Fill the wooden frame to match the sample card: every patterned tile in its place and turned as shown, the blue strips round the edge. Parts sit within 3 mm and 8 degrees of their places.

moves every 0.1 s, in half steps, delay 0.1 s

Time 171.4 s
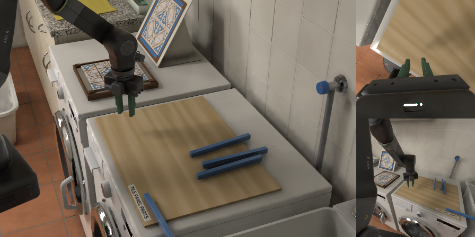C532 R463711592500600501591500459030e406580576

R529500396498474499500
R529500396498474499500
R529498396498476499500
R529498396498476499500
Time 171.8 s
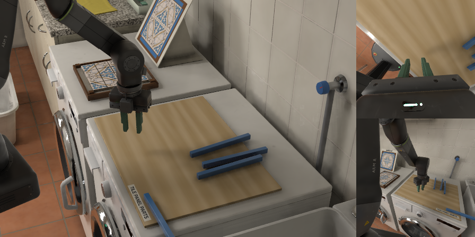C532 R469711569500600501597501478030e411580565

R529498396498474499500
R529500396498474499500
R529500396498474499500
R529498398498474499500
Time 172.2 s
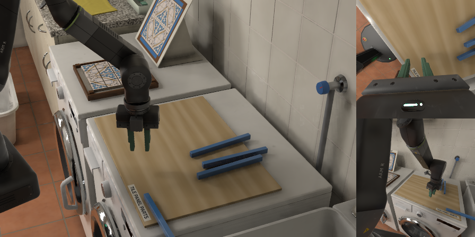C532 R476711546500600500600500497030e416581555

R529498398501476498500
R527500395500476500500
R527500395498474499500
R529502398498474499500
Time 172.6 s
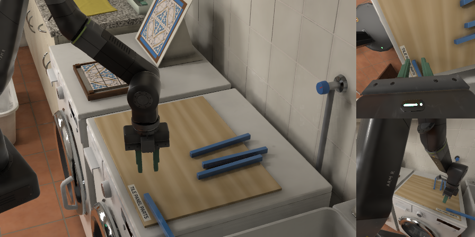C532 R483711523500600501599500516030e422584544

R528504400498476499500
R525508401498478499500
R521512415499482498500
R518516434499486498500
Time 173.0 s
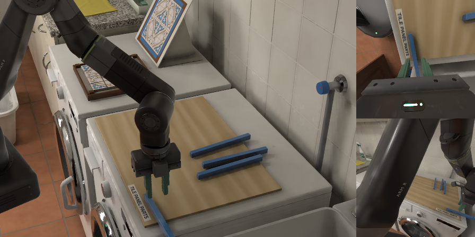C532 R489713500500600500594500534030e428590532

R510516459498490499500
R504516480
R500508494500498500500
hold
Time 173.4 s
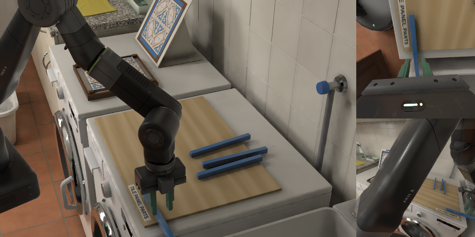C532 R491717492500600500592500540030e433594526

hold
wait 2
R497500503
R496500505
hold
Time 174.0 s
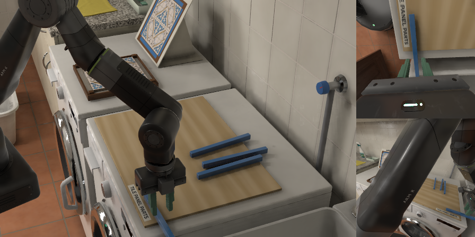C532 R491717492500600500592500540030e433594526

hold
hold
R498508501
R497520503
R497528503
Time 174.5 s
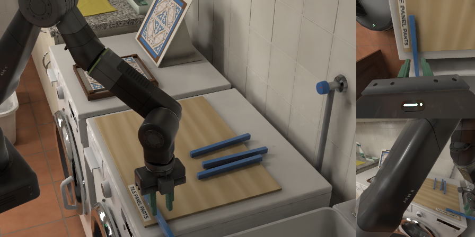C532 R491718493500600500592500540030e433595526

R498528501
R498524501
R498518501500500500470
R498508501
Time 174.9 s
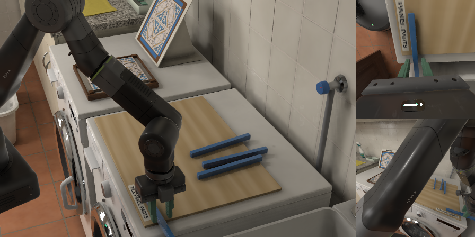C532 R491724493500600500592500540030e436598526

R498502499
hold
hold
hold
